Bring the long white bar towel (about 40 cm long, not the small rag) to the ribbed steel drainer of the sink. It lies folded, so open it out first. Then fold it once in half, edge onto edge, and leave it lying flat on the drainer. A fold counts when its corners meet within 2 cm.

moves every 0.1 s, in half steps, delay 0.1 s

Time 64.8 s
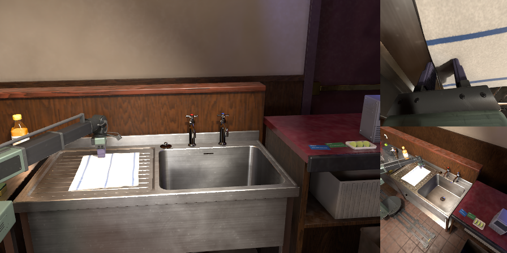C517 R377671669500600499515499401035e368622647

R501502501503500500490
R500502497
R501500493500500500492
R502500491
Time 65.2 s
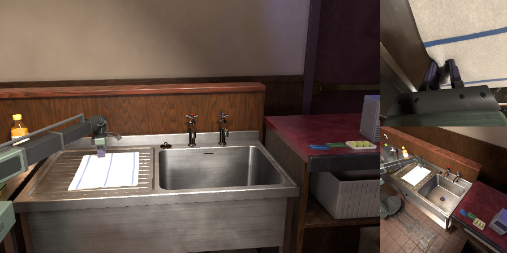C517 R377671669500600500515500401018e368623646

R502502491500500500492
R502502489
R501502490501500499495
R504500490501500499495
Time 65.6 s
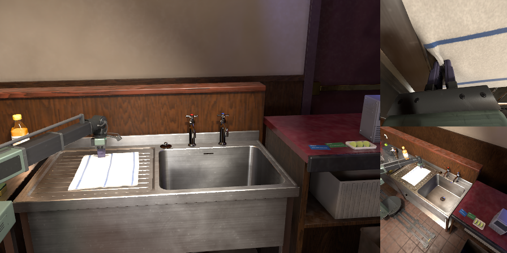C517 R378671666500600500515500401007e369622643

R504502490
R501502493
R501500496
hold
